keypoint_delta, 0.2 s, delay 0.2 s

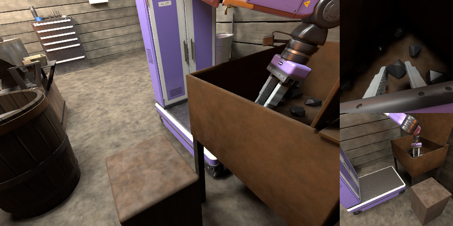R 247 289 458, -38 92 4, 9 0 100, 42. Camera 406, -7 51 85, 99 13 0

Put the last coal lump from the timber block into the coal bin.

R500574501501500508499501489
